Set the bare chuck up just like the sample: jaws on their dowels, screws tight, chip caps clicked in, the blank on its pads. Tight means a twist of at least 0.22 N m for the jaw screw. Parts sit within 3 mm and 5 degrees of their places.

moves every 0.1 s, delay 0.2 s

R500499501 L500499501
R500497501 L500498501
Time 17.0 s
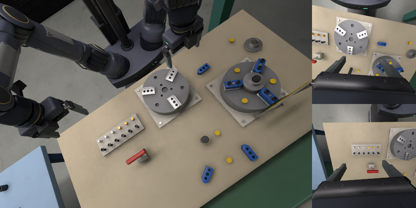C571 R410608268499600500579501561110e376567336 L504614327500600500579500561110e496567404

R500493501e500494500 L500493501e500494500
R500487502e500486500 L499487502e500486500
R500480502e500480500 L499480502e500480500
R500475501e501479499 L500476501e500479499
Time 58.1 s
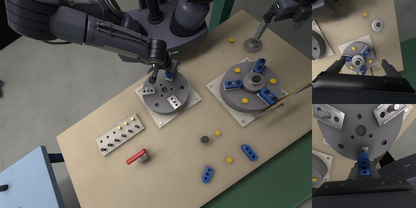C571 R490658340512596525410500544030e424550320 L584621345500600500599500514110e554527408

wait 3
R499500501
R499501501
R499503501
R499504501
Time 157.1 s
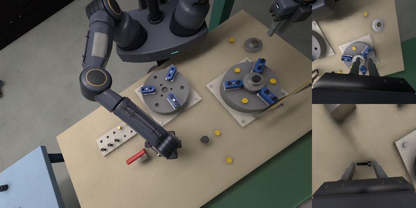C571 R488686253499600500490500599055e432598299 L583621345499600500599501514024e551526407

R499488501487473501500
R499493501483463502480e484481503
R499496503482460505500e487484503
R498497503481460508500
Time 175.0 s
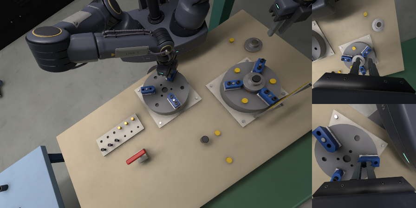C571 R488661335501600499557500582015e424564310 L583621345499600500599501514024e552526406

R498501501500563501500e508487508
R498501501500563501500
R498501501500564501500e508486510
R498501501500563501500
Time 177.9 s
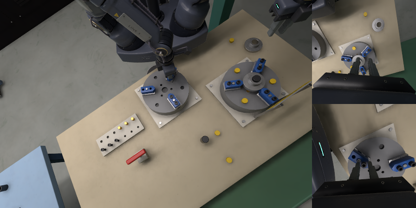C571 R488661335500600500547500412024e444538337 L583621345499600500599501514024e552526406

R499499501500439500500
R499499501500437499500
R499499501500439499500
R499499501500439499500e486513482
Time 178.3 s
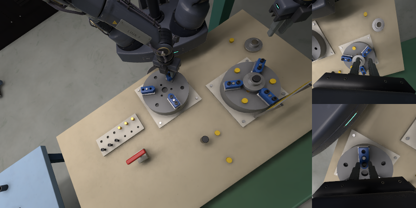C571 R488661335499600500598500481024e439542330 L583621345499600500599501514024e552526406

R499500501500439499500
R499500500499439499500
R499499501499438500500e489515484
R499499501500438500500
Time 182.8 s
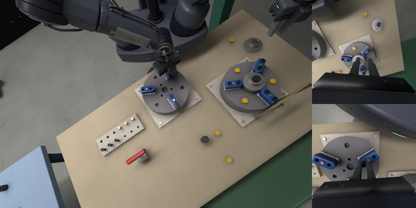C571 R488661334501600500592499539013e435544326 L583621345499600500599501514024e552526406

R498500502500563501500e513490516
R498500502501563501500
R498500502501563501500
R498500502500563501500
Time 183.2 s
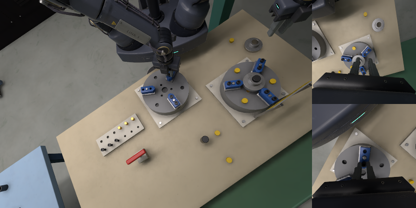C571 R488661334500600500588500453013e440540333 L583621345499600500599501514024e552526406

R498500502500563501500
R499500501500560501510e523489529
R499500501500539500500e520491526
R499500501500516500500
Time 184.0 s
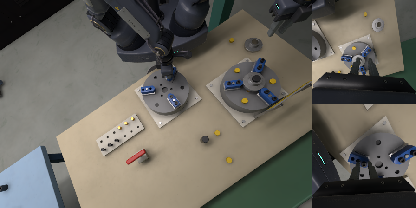C571 R488661335499600501503501400023e451534346 L583621345499600500599501514024e552526406

R499499501
hold
hold
R499500501500475500500e500500499
R499500501500450499500
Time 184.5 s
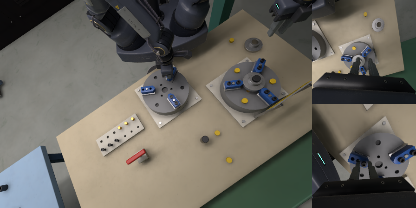C571 R488661335499600500503500400023e451534346 L583621345499600500599501514024e552526406

R499499501500438499500
R498499500500438500500
R499499501500438500500
R499500501500437499500
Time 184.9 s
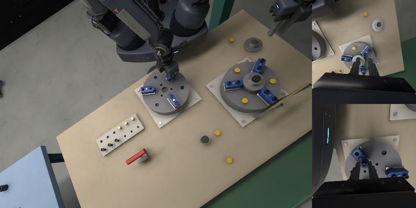C571 R487661335500600500572500431023e447536342 L583621345499600500599501514024e552526406

R499500501500438499500
R499499501500439500500e485511479
R499499501500439500500
R499500501500439499500
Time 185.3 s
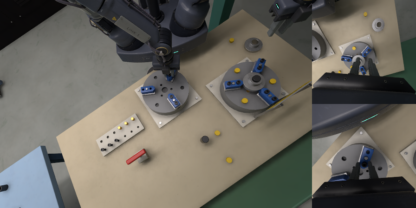C571 R488661335500600500599500515023e441539333 L583621345499600500599501514024e552526406

R499500501500439499500
R499499501500439500500
R499499501500438500500
R499499501500438499500e487515483
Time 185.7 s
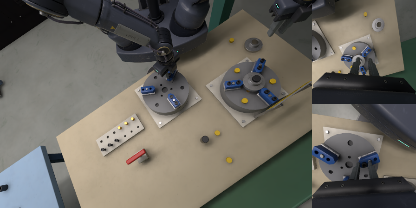C571 R488661335500600500551500586023e435544326 L583621345499600500599501514024e552526406

R499500501500438499500
R499500501500439499500
R499500501499438499500
R499499500499438499500e489517486
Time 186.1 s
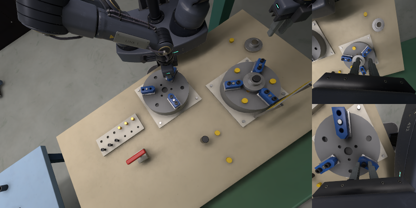C571 R488661335500600501465499594023e430550320 L583621345499600500599501514024e552526406

R499499501500437499500
R499499500500438500500
R499500501500439500500
R499500501500438499500
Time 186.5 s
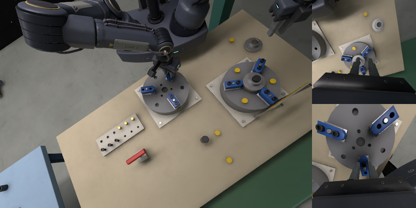C571 R488661335500600501405500532023e426557314 L583621345499600500599501514024e552526406

R499500501500438499500e492517489
R499499501499438499500
R499499501500438499500
R499499501500442499476
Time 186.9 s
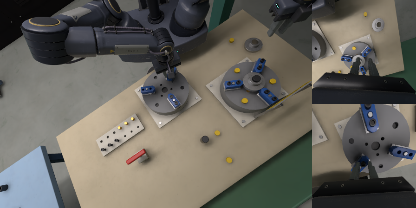C571 R488661335500600500416500445023e424564310 L583621345499600500599501514024e552526406

R499500501500461500500e497511494
R499500501500482500500
hold
hold
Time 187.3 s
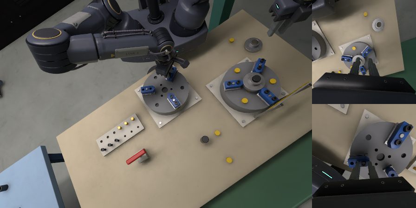C571 R487661335499600500460500409023e422568308 L583621345499600500599501514024e552526406

hold
hold
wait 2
R499499500499525500500
R499499500499549500500
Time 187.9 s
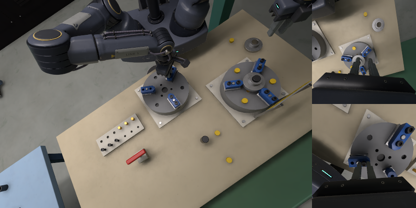C571 R488661335499600501460500408015e422568308 L583621345499600500599501514024e552526406

R499499500500561501500e505486508
R499500499500562501500
R499500499500563501500e506486509
R498500499499563501500
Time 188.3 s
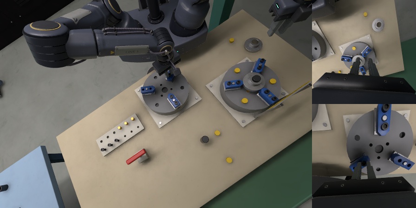C571 R488661335500600501407501462015e424562311 L583621345499600500599501514024e552526406

R498500499499564501500e508484511
R498500499499563502500
R497500499500562502500
R497500499500563501500
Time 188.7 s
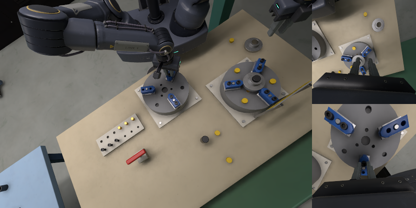C571 R488661335501600501413500549015e427556315 L583621345499600500599501514024e552526406

R497500499500563501500e509485513
R496500500500563502500
R496500500500564502500
R496500500500563502500e511486515
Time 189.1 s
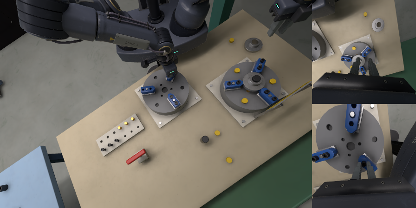C571 R488661335501600500483500599015e431549321 L583621345499600500599501514024e552526406

R496500501500563502500e511488514
R496500501500563501500
R496500502500563501500
R496500502501563501500
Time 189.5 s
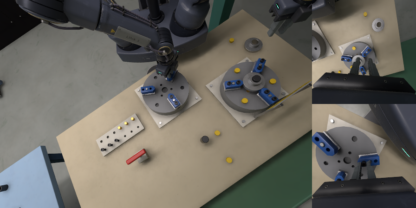C571 R488661334501600500558500582015e435545325 L583621345499600500599501514024e552526406

R497500502501562501500
R497500502501562501500
R497500502501562501500e514491516
R498500503501562501500
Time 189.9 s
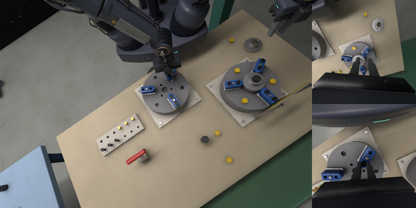C571 R488661334500600499600500494015e442538335 L583621345499600500599501514024e552526406

R498500502500562501500
R499500502500563501500e514494519
R499500502500563501500
R499500502500558500510
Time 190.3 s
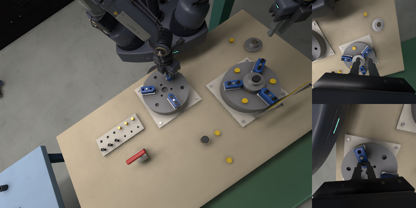C571 R487661334499600500558500418015e448535343 L583621345499600500599501514024e552526406

R500500501500539500509e514496516
R500500501500517500500
R500500501500505500500
hold
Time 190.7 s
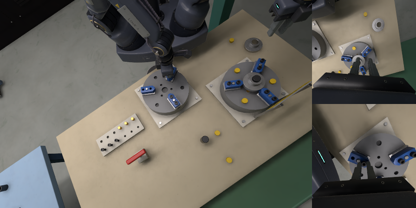C571 R487661335499600500505500400015e452534348 L583621345499600500599501514024e552526406

hold
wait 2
R498487500500497500500
R496477497500493500510
R485479485500484499500
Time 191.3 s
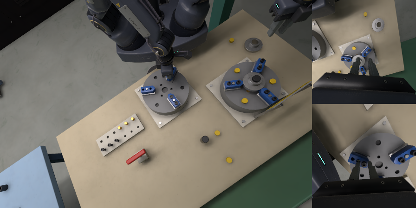C571 R488661335499600500503500400024e452533349 L583621345499600500599501514024e552526406

R473490473500476499500
R464498463500471500500
R462504461500470500500
R461507460500470500500
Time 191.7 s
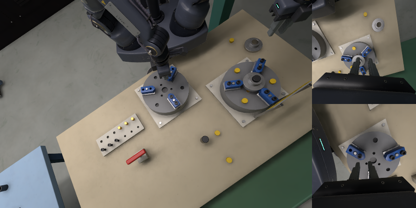C571 R482654329500600500524500403029e442531347 L583621345499600500599501514024e552526406

R462508461499470500500
R462508461499470500500
R462508460499469500500
R463508461500470500500
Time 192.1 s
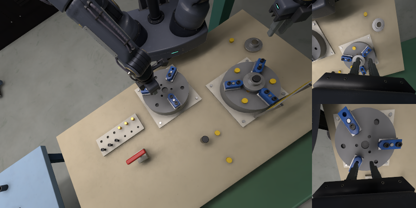C571 R467656312499600501562501422034e429535338 L583621345499600500599501514024e552526406

R462509461500470500500
R462509460500470499500
R463509462499470500500
R462508461499469500500
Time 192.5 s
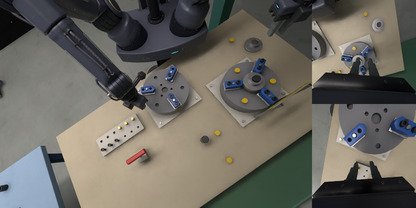C571 R449661293499600501592501460034e413543329 L583621345499600500599501514024e552526406

R463509461499469500500
R463509461500470500500
R462509461500470500500
R463509461499470500500
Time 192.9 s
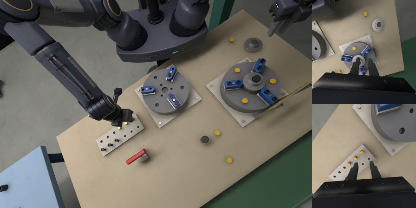C571 R433665277500600500600500503034e402552323 L583621345499600500599501514024e551526407

R464511463499470500500
R475520475499476500500e483531486
R485530485499481500500e489530486
R495528495499490500500
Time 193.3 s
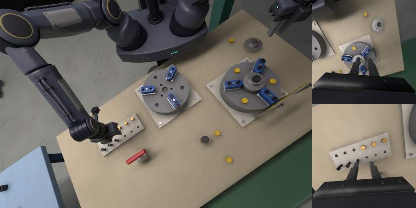C571 R418669261499600501590500544034e394564317 L583621345500600500599501514024e551526407

R499521499499496500500
hold
R500503501
hold
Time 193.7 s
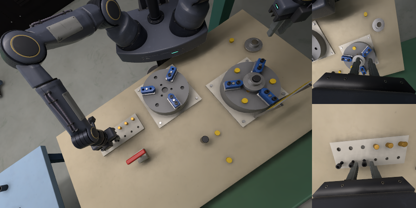C571 R416680258500600500583500555034e393571314 L583621345500600500599500514024e552526406

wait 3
R501499501
R502499501
hold
hold
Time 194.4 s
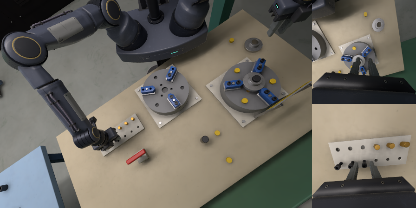C571 R416680258500600500583500555034e393571314 L583621345500600500599500514024e552526406

hold
R500499500500500500466
hold
R500499501
hold
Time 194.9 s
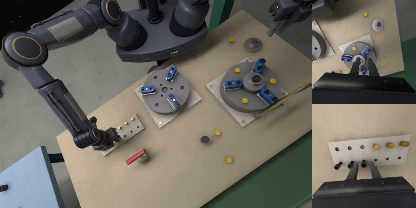C571 R417680258500600500583500555034e393571314 L583621345500600500599500514024e552526406

hold
hold
hold
hold
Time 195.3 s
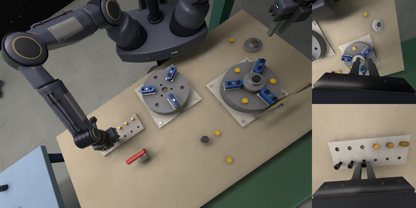C571 R417680258500600500583500555013e393571314 L583621345500600500599500514024e552526406

R500493501500499500500
R500481501500498500500
R505471506500488500500
R514467516500472500500
R523470527500459500500
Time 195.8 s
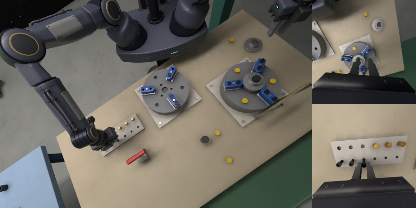C571 R417673259500600500579500561013e393567316 L583621345500600500599500514024e552526406

R529477535500453500500
R534483540501451500500e498484514
R535485540501451500500e499488511
R534485539500452500500e500488510
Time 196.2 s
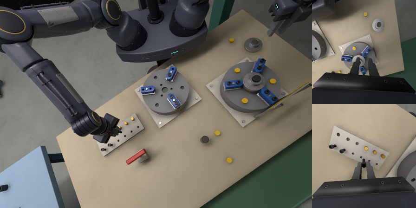C571 R429663272500600500527500596013e392558323 L583621345500600500599500514024e552526406

R534484540500451500500e502488509
R534484541500452500500e503490507
R534484540501452500500
R534484540501452500500
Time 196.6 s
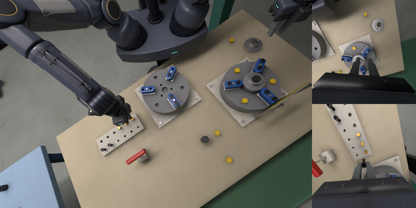C571 R443657288499600499458500591013e393553327 L583621345500600500599500514024e552526406

R534485540500452499500
R535485540500451499500
R534486540501452500500
R534488540501452500500e513504490
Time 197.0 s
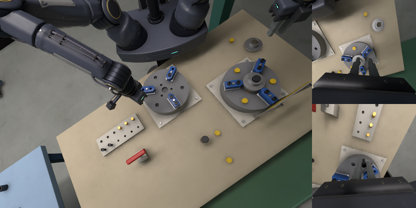C571 R456652303499600499413500549013e395550328 L583621345500600500599500514024e552526406

R535490540501452499500e516507487
R535492541500452499500e521508484
R535492542500452499500
R535493542501452499500
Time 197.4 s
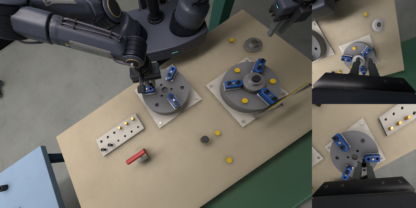C571 R471647319499600500402499481013e401551325 L583621345500600500599500514024e552526406

R536493542501451500500
R531498537500454500500
R527507532500457499500
R517515522501468499500
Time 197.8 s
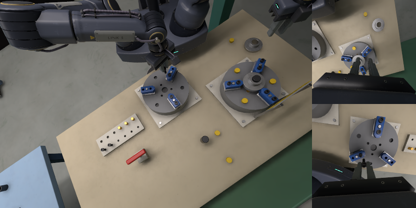C571 R486644336499600500437499422013e414554317 L583621345500600500599500514024e552526406

R507518510500483499500
R501514503500494499500
R499507501
R499501501500500500500
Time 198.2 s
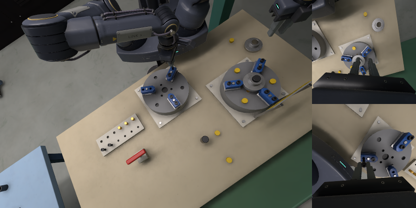C571 R492651343500600500472500404013e427561312 L583621345499600500599501514024e552526406

hold
R499499500
hold
R498500500
R498502501
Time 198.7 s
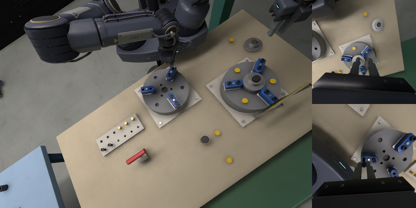C571 R492651343500600500472500404013e427561311 L583621345499600500599501514024e552526406

R498504501
R499505501e502506497
R499505501
R499505501
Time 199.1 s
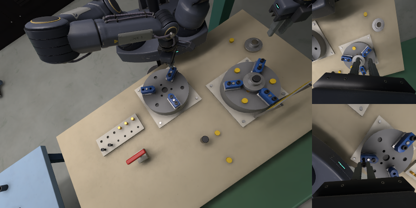C571 R492653343500600500472500404013e428562311 L583621345499600500599501514024e552526406

R499505501
R500505501
R500505501
R499505501
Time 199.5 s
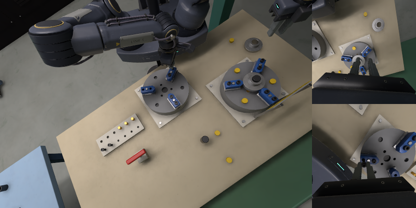C571 R492655343500600500472500404013e428564310 L583621345499600500599501514024e552526406

R499505501
R499505501
R499505501
R499505501
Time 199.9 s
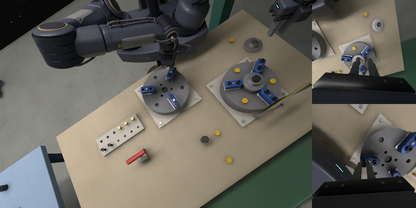C571 R492657343500600500472500404013e430565309 L583621345499600500599501514024e552526406

R499505501
R499505501
R499505501
R499504500
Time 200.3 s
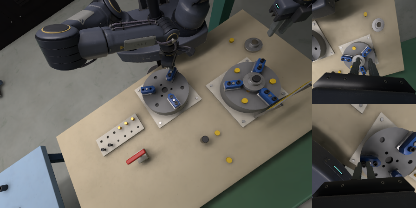C571 R492660343500600500472500404013e431566309 L583621345499600500599501514024e552526406

R499499501
R499499500
hold
hold
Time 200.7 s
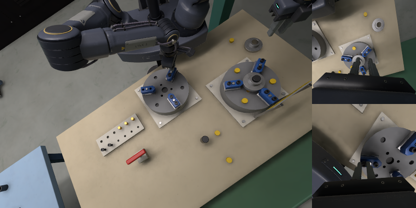C571 R492661343500600500472500404013e431566309 L583621345499600500599501514024e552526406

hold
hold
R499500500500525500500
R499500500500550501500
R499500500500561501500e505485509
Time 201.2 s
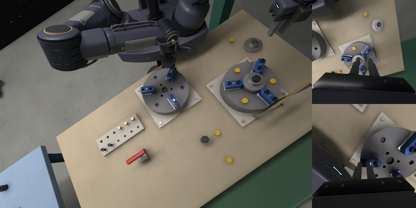C571 R492661343500600500460500408013e431565309 L583621345499600500599501514024e552526406

R499500499499562501500
R499500499499564501500
R498500499499563501500e506484511
R498500499499564501500
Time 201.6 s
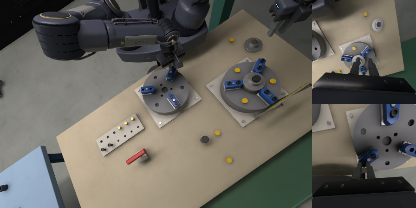C571 R492661343500600501404500472013e433559313 L583621345499600500599501514024e552526406

R498500499500564501500
R498500499500564501500
R498500499500563502500e508485514
R497500499499564502500
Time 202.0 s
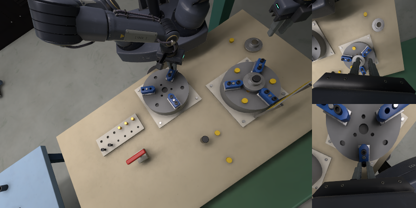C571 R492661343501600501412500547013e435554317 L583621345499600500599501514024e552526406

R497500500499563502500
R497500500500563501500
R497500500500563501500e509487516
R497500500500563501500
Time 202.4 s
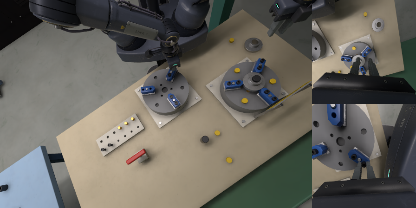C571 R492661343500600500493500600013e440546326 L583621345499600500599501514024e552526406

R497500500500563501500
R497501501500564501500
R497501501500563501500
R498501501500562501500e512491519
